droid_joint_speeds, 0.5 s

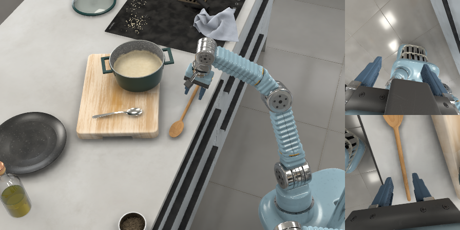R joints 96 4 82 52 -30 109 104, 340 -526 967, 13 -12 -98, 70 -69 18, 45. L joints -29 13 -6 59 -19 115 16, 424 202 961, 0 0 -100, 0 -100 0, 94. Torso joints 255. Camera 878 579 2284, -24 -60 -76, -92 40 -2

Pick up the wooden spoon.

[0.32, -0.02, -0.09, -0.05, 0.15, -0.09, -0.32, 0.52, 0.00, 0.00, 0.00, 0.00, 0.00, 0.00, 0.00, 0.00, 0.000]
